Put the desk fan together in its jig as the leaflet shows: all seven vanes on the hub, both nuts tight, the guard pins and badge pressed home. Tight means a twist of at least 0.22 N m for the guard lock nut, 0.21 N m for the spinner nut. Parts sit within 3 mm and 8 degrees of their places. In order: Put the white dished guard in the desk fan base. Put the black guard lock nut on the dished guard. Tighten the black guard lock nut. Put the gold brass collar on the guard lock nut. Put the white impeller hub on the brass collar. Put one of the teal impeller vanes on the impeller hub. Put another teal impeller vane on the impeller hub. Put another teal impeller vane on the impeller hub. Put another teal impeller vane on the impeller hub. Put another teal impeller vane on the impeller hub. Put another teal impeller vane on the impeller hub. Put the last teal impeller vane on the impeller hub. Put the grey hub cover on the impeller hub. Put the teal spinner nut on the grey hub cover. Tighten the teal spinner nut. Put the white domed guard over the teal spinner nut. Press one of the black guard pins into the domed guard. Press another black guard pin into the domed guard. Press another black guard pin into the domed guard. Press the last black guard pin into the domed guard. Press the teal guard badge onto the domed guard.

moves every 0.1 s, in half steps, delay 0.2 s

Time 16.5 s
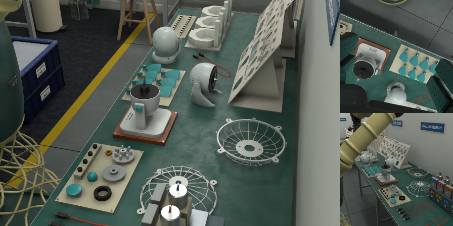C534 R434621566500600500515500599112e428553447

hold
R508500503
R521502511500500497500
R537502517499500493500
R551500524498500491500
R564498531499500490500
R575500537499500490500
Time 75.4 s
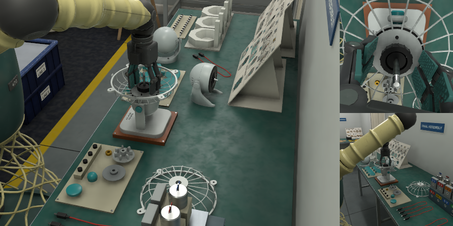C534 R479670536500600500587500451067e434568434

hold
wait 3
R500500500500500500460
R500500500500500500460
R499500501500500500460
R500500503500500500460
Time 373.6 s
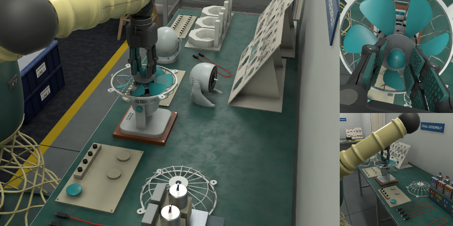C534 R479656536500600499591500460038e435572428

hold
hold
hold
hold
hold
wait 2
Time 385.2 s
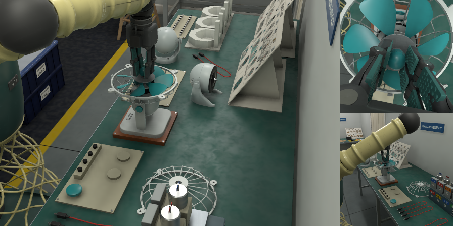C534 R479656536500600499592499460024e435572428

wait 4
R499500501500518500500
R499500501500550500500
R499500501500572500500
R500500500500578500500
R500500500501578499500
R500500500501578499500
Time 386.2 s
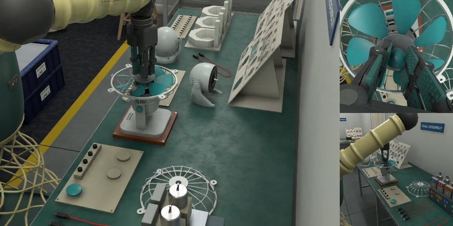C534 R479656536499600499569499427024e433568430

R499500501500578500500
R499500501500578500500
R499500501500578500500
R499500501500576500500
R500500500500576500500
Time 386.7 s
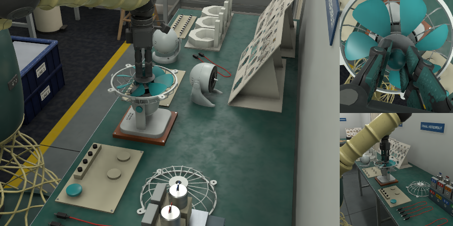C534 R479656536499600500500500400024e428558436

R500500500500578500500
R500500500499578499500
R500498503499578499500
R500498503500578500500
R499498501499578499500
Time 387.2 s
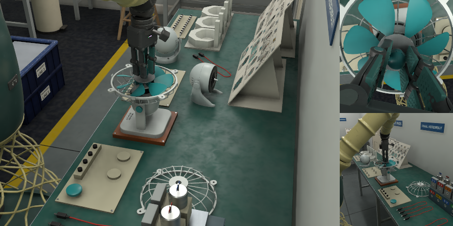C534 R479656536499600500427500432024e421545446

R500498500499578499500
R499500501499576499500
R501498501500576500500
R501498501500578500500
R501498501499578499500
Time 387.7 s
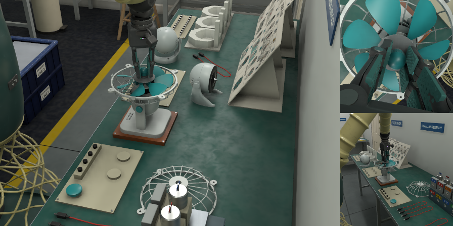C534 R479656536500600501400500499024e413535458

R501498501499560499500
R501498501499528499500
hold
hold
R500500500500500500515
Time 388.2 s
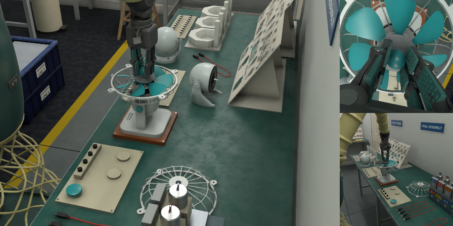C534 R479656536500600501409500541024e408530467

hold
hold
hold
hold
hold
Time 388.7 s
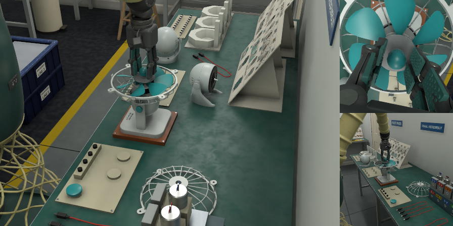C534 R479656536500600501409500541039e408530467

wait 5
R499500501500486500500
R499500501500462500500
R500500500500444500500
R501500499500440500500
R500500500500440500500
R499500501500440500500
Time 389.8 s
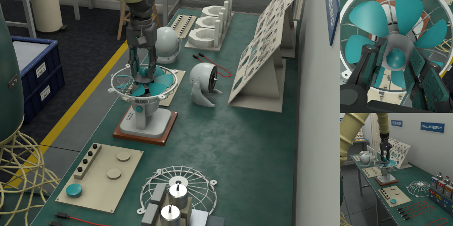C534 R479656536500600501401500511039e412534459

R501500501500440500500
R500500500500440500500
R500500500499440501500
R500500500499440501500
R499500501501440501500
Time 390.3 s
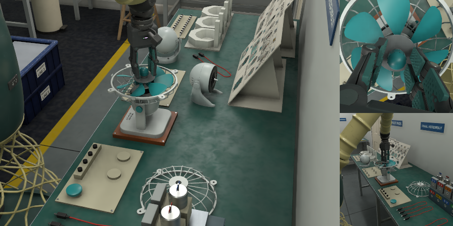C534 R479656536500600501409500459039e418541450

R499500501501440501500
R499500499500440500500
R500502500500442500500
R499500501500440500500
R500500500500440500500
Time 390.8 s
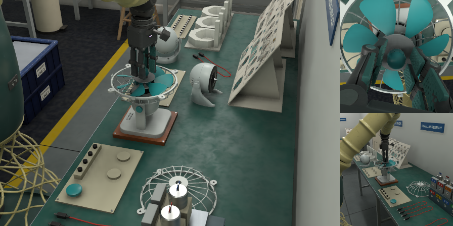C534 R479656536499600500446499416039e423550442

R500500500500440500500
R500500500500440500500
R500500503500440500500
R499500501500440500500
R500500500500442500500
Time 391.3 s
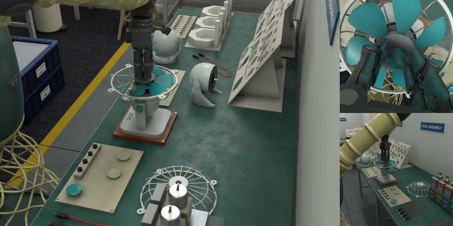C534 R479656536499600499501499400039e428558436

R500500500500440500500
R500500503499440501500
R499502501499440501500
R500500500500440500500
R500500500500440500500
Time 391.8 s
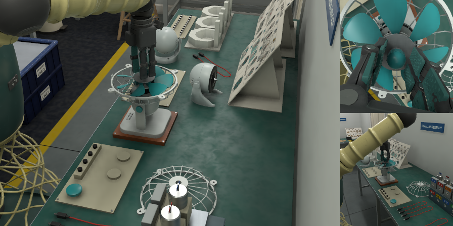C534 R479656536499600498560499420039e433567431

R500500500501440501500
R501502501500454500500
R501500501500480500500
hold
R499500501500500500500
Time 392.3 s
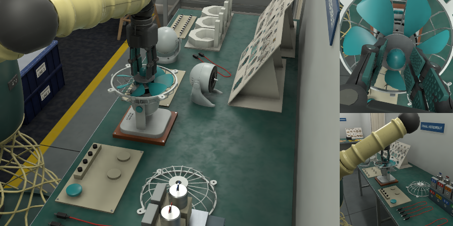C534 R479656536500600498590499457039e435572428

hold
hold
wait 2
R499500501500500500461
hold
hold
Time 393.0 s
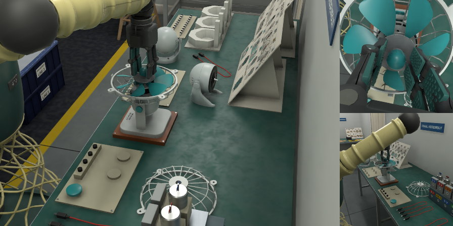C534 R479656536500600498591499459039e435572428

hold
hold
hold
R500498500
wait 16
R500498500500518500500
R500500500500550500500
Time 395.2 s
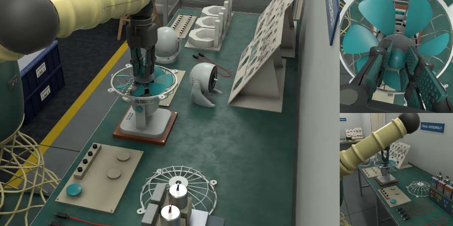C534 R479656536500600498591499459024e435572428

R499500501500572500500
R499500501500578500500
R499500501500578500500
R499500501500578500500
R499500501500576500500
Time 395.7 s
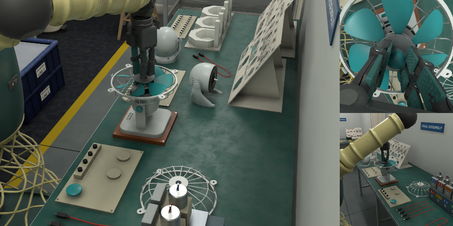C534 R479656536499600499550499413024e432564432

R499500501500576500500
R499500501500578500500
R499500501500578500500
R499500501500578500500
R499500501500578500500
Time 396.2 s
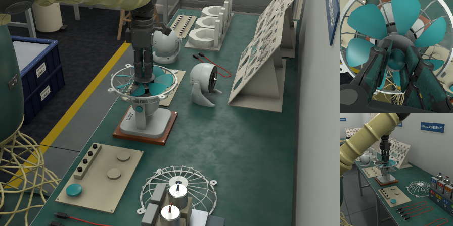C534 R479657536499600499485499401024e427556437

R499500501499578499500
R499500501499576499500
R500500500500576500500
R500500500500578500500
R500500500500578500500
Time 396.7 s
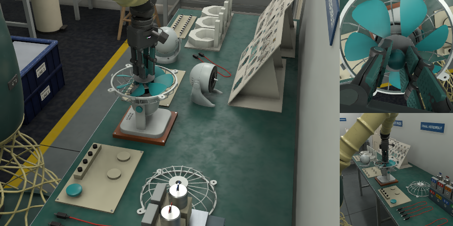C534 R479657536499600501418499443024e420544448

R499498501499578499500
R499498501499578499500
R499498501500578500500
R500498503500576500500
R501498501497558500500
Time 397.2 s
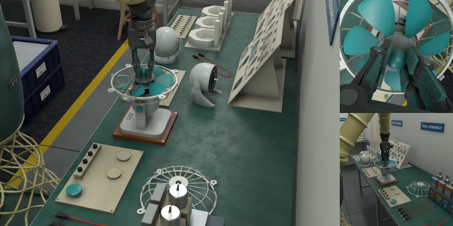C534 R479657536500600502401499515024e412533461

R501498501497528500500
hold
R500498500500500500500
hold
R500500500500500500515
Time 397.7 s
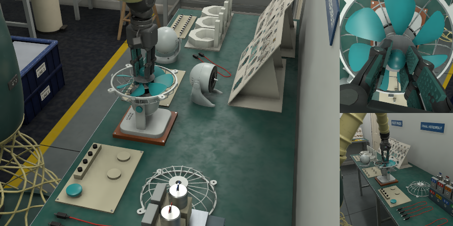C534 R479657536500600501409500541024e408530467

hold
hold
hold
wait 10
R499500501500486500500
R499500501500462500500
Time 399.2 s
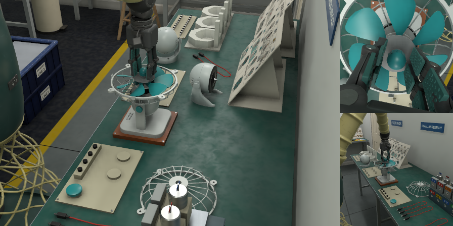C534 R479657536500600501409500541039e408530467

R500500500500444500500
R500500500500440500500
R501500501500440500500
R500500500500440500500
R500500500500440500500
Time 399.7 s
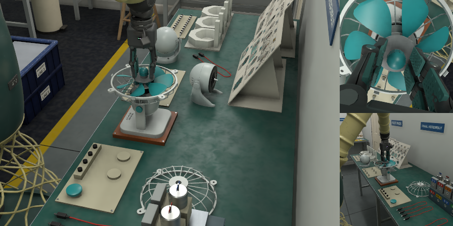C534 R479657536500600501400500505039e413534459

R500500500500440500500
R499500501500440500500
R499500501500440500500
R499500501499440501500
R500500500499440501500
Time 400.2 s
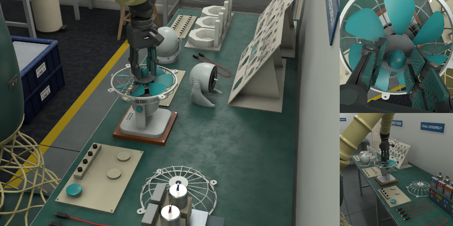C534 R479657536500600500417500444039e420544447

R500500500500440500500
R500500500501440501500
R500500500501442501500
R501502501500442500500
R500500503500440500500
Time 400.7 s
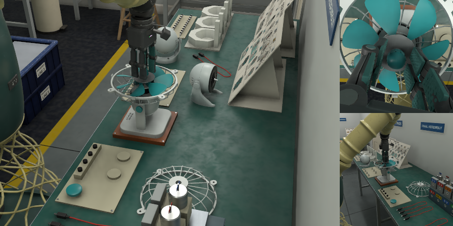C534 R479656536499600500461499408039e426553439

R500500500500440500500
R499500499500440500500
R499500499500440500500
R499500501500440500500
R499500501500440500500
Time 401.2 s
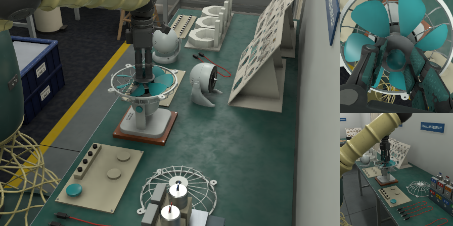C534 R479657536499600499518499402039e430561434

R501500501500440500500
R501500501499440501500
R500500500500440500500
R500500500500440500500
R499500499500440500500
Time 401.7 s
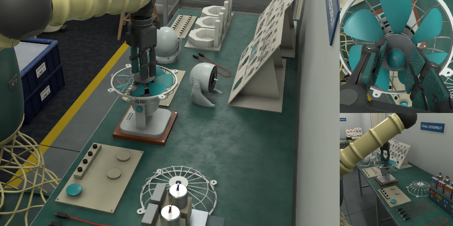C534 R479657536500600498569499428039e433569430

R500502500500454500500
R500500503500480500500
R500500503500496500500
R499500501
hold
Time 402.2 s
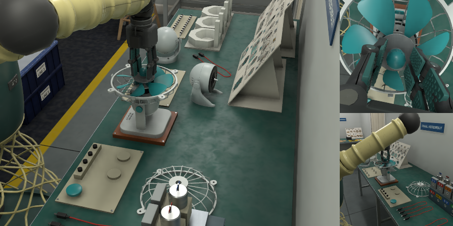C534 R479657536500600499591499459039e435572428

hold
hold
hold
R500500500500500500461
hold
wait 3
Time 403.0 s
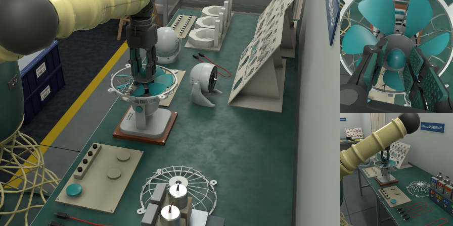C534 R479657536500600499591499459024e435572428

hold
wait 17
R499500501500518500500
R499500501500550500500
R499500501500570500500
R499500501500576500500
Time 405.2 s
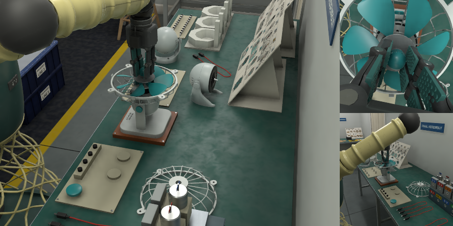C534 R479657536500600499586499449024e434570429

R500500500500578500500
R500500500500580500500
R500500500500578500500
R499500501500576500500
R500500503500578500500
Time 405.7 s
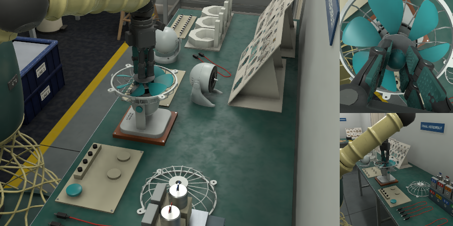C534 R479657536500600499536499407024e431562433

R500500503500578500500
R500500503500578500500
R500500500500578500500
R500500500499578499500
R500500500499578499500
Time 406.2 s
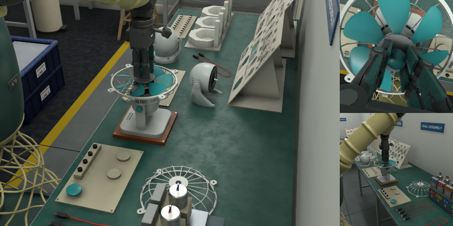C534 R479657536499600500463499407024e425552440

R499500501500576500500
R499500501500576500500
R499500501500578500500
R500500503499578499500
R500500503497578500500
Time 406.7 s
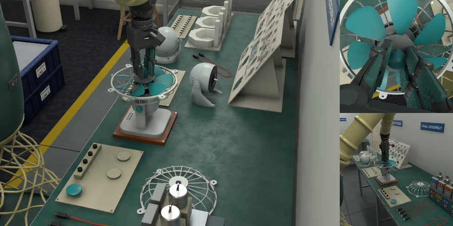C534 R479657536499600501410500456024e418541450

R500500503500578500500
R499500501500576500500
R500498500500558500500
R500498500499528499500
hold
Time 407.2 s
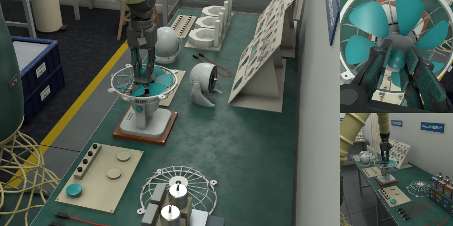C534 R479657536500600501404499530024e410532464

hold
R500500500500500500515
hold
hold
hold
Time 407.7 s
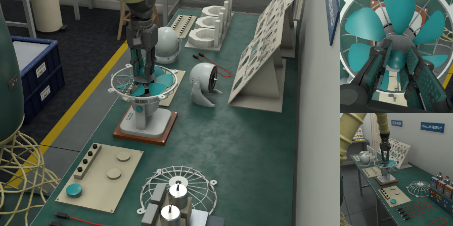C534 R479657536500600501409499541035e409530467

hold
hold
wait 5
R499500501500486500500
R499500501500462500500
R500500500500444500500
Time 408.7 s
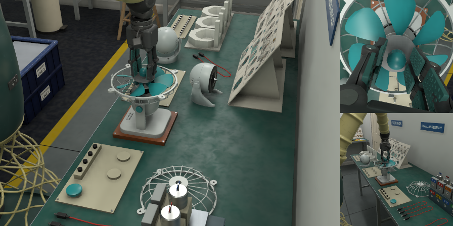C534 R479657536500600501408500540039e409530467

R501500499500440500500
R500500500500440500500
R500500500500440500500
R500500500500440500500
R500500500500440500500
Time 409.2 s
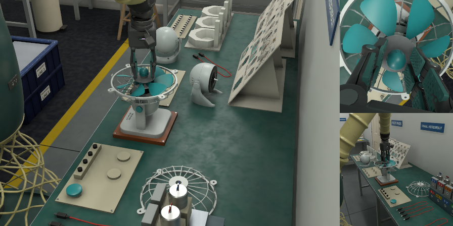C534 R479657536499600501402500482039e416538454

R499500501500440500500
R499500501499440501500
R499500501499440501500
R501500501501440501500
R500500500501440501500
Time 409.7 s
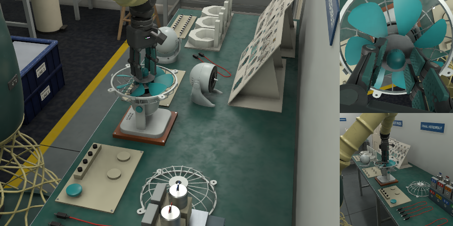C534 R479657536499600500424499435039e420544447

R500500500500440500500
R499500501500440500500
R499500501500440500500
R500500500500442500500
R500500500500440500500
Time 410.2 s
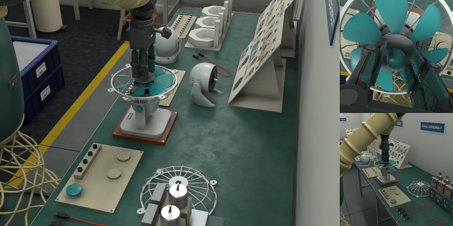C534 R479657536498600499472499404039e426553439

R499502501500440500500
R500502500500440500500
R500500500500440500500
R500498500500440500500
R501500501500440500500
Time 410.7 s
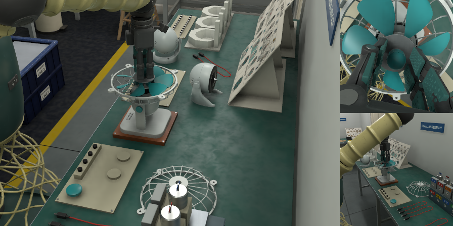C534 R479657536499600499529499404039e430561434

R501500501499440501500
R500500500499440501500
R500500500500440500500
R499500501500442500500
R500502500500454500500
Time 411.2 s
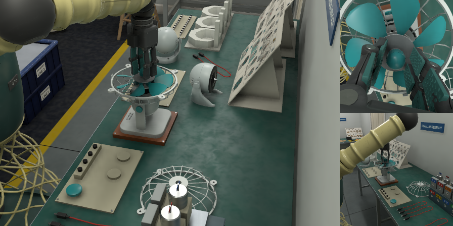C534 R479657536500600498581499441039e434570430

R499500501
R499500501500496500500
hold
hold
hold
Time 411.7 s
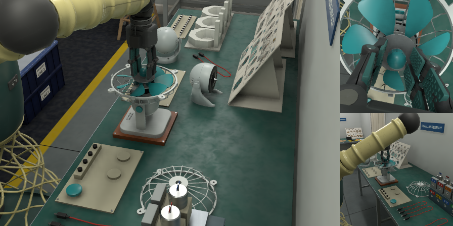C534 R479657536500600498591499459039e435572429

hold
hold
R500500500500500500461
hold
hold
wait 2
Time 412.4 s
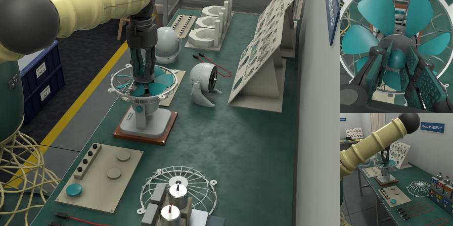C534 R479657536500600498591499459024e435572429

hold
hold
hold
hold
hold
hold
hold
hold
R500498500
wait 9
R499498501500518500500
R499498501500550500500
R499498501500570500500
R499498501500576500500
R500498500500578500500
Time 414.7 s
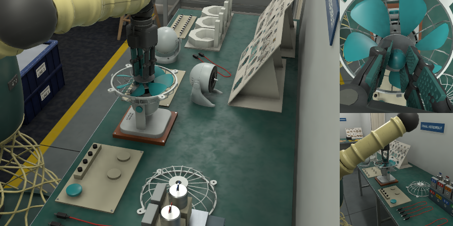C534 R479657536500600498578499437024e434570430

R500498500500578500500
R499498501500578500500
R499498501500578500500
R499498501500578500500
R499498501500578500500
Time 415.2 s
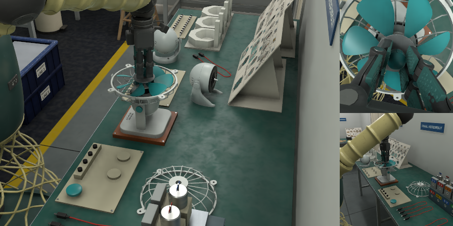C534 R479657536498600499507499400024e429559436

R499498501499578499500
R499498501499578499500
R499498501499576499500
R499498501500576500500
R499498501500578500500
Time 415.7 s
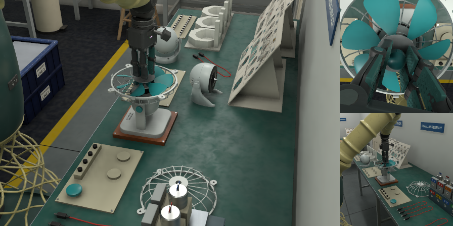C534 R479657536498600500443499418024e424550442

R499500501499578499500
R499500501499578499500
R501500501499578499500
R500500500500578500500
R500500500500576500500
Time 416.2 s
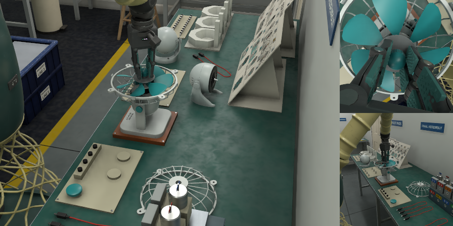C534 R479657536499600501401499486024e415537455

R499500501499576499500
R500498503497560500500
R500498503497528500500
hold
R500500500500500500500
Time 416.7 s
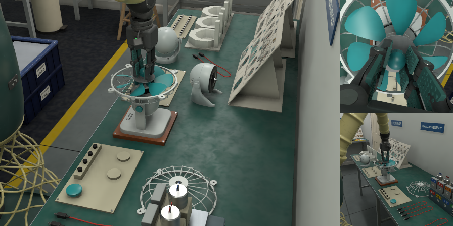C534 R479657537500600501409499541024e409531466

hold
R499500501500500500515
hold
hold
hold
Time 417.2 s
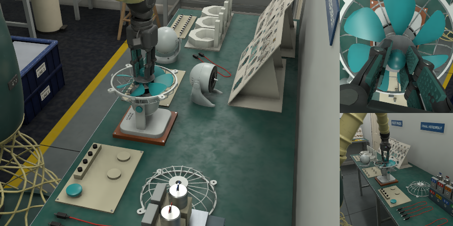C534 R479657536500600501409499542029e409530467

hold
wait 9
R500500500500486500500
R500500500500462500500
R501500499500444500500
R501500499500440500500
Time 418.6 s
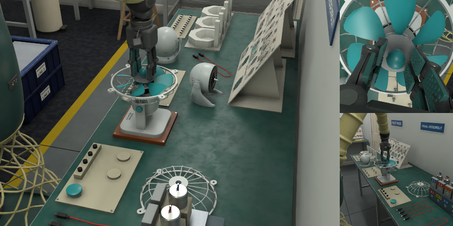C534 R479657537500600501406499534039e410532464

R500500500500440500500
R499498501500440500500
R500500503500440500500
R500500500500440500500
R500500500500440500500
